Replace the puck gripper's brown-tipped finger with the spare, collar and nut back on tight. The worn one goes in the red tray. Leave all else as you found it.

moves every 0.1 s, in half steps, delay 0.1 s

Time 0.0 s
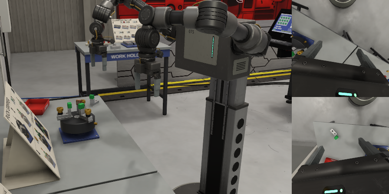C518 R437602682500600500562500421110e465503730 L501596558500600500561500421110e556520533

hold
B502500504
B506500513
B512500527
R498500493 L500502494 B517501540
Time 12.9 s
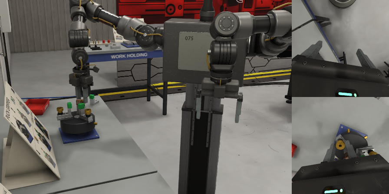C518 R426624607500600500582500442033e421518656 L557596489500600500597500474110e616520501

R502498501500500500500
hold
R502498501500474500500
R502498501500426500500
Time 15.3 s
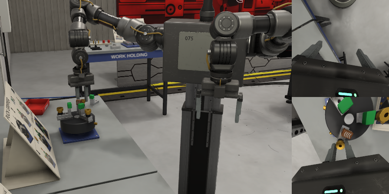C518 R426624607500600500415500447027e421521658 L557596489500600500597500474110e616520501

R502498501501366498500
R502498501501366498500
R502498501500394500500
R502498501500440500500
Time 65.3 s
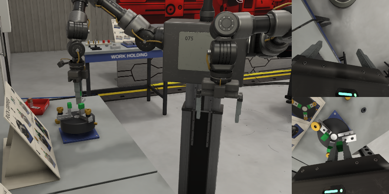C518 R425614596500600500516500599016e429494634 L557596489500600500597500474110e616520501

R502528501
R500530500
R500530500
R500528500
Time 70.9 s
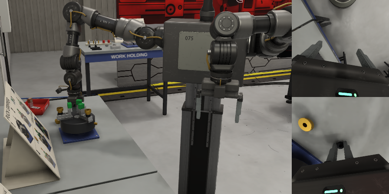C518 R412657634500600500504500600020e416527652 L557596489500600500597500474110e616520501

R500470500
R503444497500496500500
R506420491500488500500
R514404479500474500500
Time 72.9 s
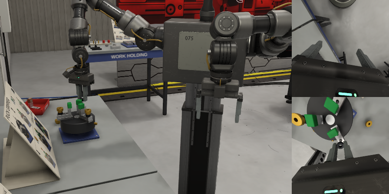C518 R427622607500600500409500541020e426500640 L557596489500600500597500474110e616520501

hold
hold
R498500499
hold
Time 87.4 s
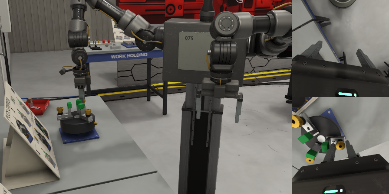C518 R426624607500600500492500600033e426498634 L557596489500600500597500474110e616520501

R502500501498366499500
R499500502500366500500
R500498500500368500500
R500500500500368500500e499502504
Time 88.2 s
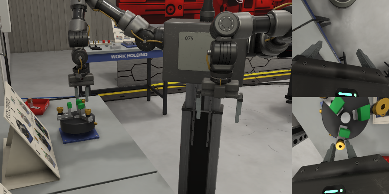C518 R426624607500600500408500460033e426499637 L557596489500600500597500474110e616520501

R502500501500394500500
R502500501500442500500
R500498500500480500500
hold
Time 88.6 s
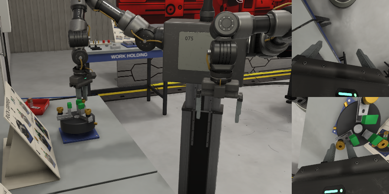C518 R427624607500600500455500411033e426500638 L557596489500600500597500474110e616520501

hold
R500500500500502500467
hold
R500500500500500500500
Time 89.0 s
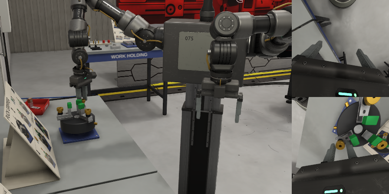C518 R426624607500600500456500410031e426500638 L557596489500600500597500474110e616520501

hold
R500500500500508500500
R500500500500550500500
R500500500500596500500
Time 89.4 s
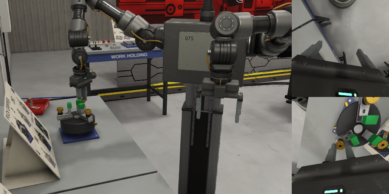C518 R426624607500600500452500412027e426500638 L557596489500600500597500474110e616520501

R500500500500624500500e500496492
R500500500500632500500
R500500500500632500500
R500500500500634500500e502496492
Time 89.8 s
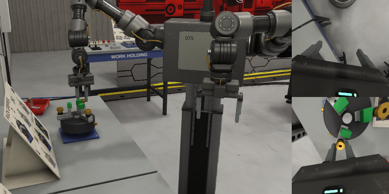C518 R426624607500600500403500475027e426499637 L557596489500600500597500474110e616520501

R500500500500632500500
R500500500500632500500
R500500500500634500500e502496492
R500500500500634500500
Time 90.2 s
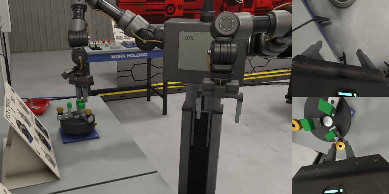C518 R426624607500600500413500550027e426499636 L557596489500600500597500474110e616520501

R500500500500634500500
R500500500500634500500e502496492
R500500500500634500500
R500500500500634500500
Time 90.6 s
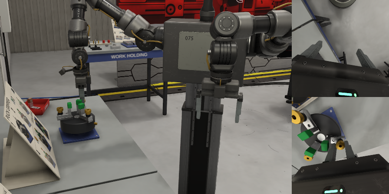C518 R426624607500600500496500600027e426498634 L557596489500600500597500474110e616520501

R500500500500634500500
R500500500500632500500e501496490
R500500500500634500500
R500500500500632500500
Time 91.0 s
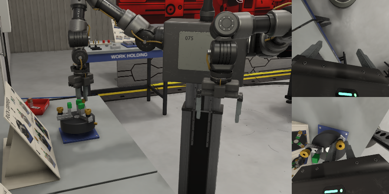C518 R426624607500600500575500566027e426497633 L557596489500600500597500474110e616520501

R500500500500634500500e503498490
R500500500500632500500
R500500500500634500500
R500500500500634500500
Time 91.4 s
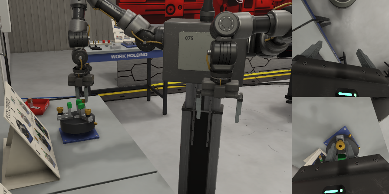C518 R426624607500600500599500483027e427496631 L557596489500600500597500474110e616520501

R500500500500632500500e503496490
R502500501500624500500
R502500501500584500500
hold
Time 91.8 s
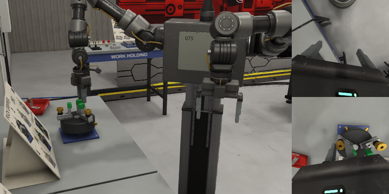C518 R426624607500600500552500415027e427496630 L557596489500600500597500474110e616520501

hold
hold
R502500501500500500510
R502500501500500500506
hold
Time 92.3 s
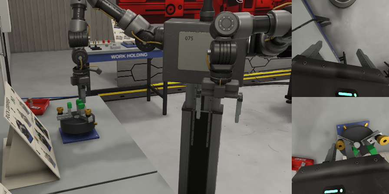C518 R426624607500600500545500411028e427496630 L557596489500600500597500474110e616520501

hold
R500500500500492500500
R498500499500450500500
R500500500500404500500e499500502
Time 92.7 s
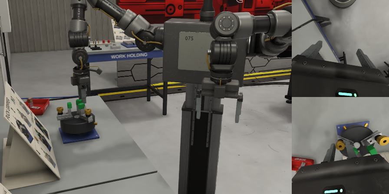C518 R427624607500600500546500411033e427496630 L557596489500600500597500474110e616520501

R500500500500374500500
R500500500500370500500
R500498500500368500500e498502506
R500498500500366500500
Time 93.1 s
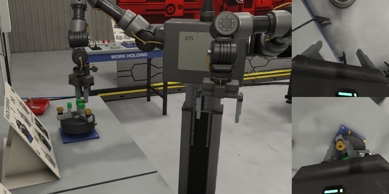C518 R426624607500600500594500465033e427497631 L557596489500600500597500474110e616520501

R500500500500366500500
R500500500500368500500
R500500500500368500500e499502502
R502500501500368500500
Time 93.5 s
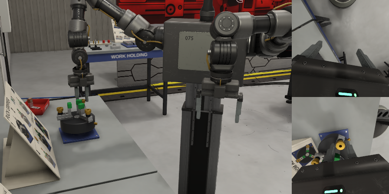C518 R426624607500600500591500541033e426497633 L557596489500600500597500474110e616520501

R502500501500366500500
R502500501500366500500
R500500500499366502500e499502504
R500500500500366500500
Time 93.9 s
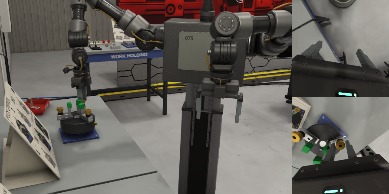C518 R427624607500600500514500599033e426498634 L557596489500600500597500474110e616520501

R500498500500366500500
R500498500500368500500
R500500500500366500500e498502506
R500500500500368500500
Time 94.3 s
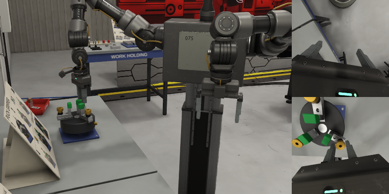C518 R426624607500600500432500573033e426498635 L557596489500600500597500474110e616520501

R500500500500366500500
R500500500500366500500e500502506
R502500501500366500500
R500500500500368500500
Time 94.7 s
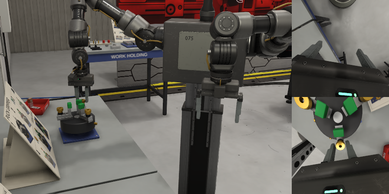C518 R426624607500600500400500493033e426499636 L557596489500600500597500474110e616520501

R500500500500366500500e498502506
R500500500500374500500
R500500500500416500500
R501500498501464498500
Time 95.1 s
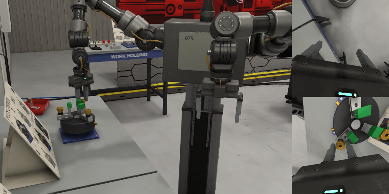C518 R426624607499600500442500418033e426500637 L557596489500600500597500474110e616520501

hold
R500498500500500500500
hold
hold
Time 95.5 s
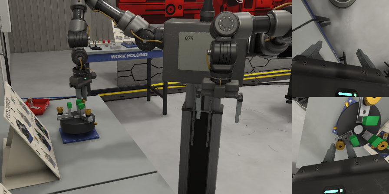C518 R426624607500600500456500410033e425500638 L557596489500600500597500474110e616520501

R501500502500500500467
hold
R500500500
hold
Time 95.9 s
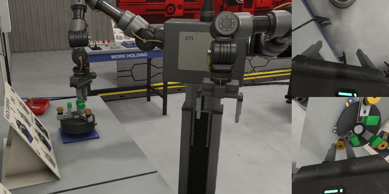C518 R426624607500600500456500410027e426500638 L557596489500600500597500474110e616520501

R500500500500526500500
R502500501500574500500
R501500502500614500500e502494492
R501500502500630500500
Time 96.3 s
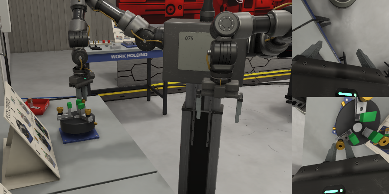C518 R426624607500600500439500421026e425500638 L557596489500600500597500474110e616520501

R502500501500632500500
R502500501500634500500
R502500501500634500500e501496490
R502500501500634500500
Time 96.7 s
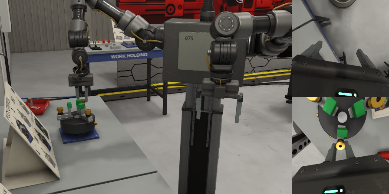C518 R426624607500600500401500485026e426499637 L557596489500600500597500474110e616520501

R501500502500634500500
R501500502500634500500e502496492
R501500502500634500500
R501500502500634500500
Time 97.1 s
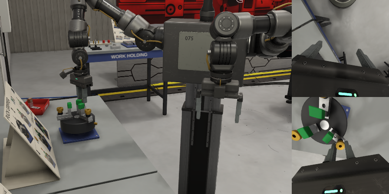C518 R426624607500600500426500568026e426498635 L557596489500600500597500474110e616520501

R502500501500634500500
R502500501500632500500e501496490
R502500501500632500500
R502500501500634500500
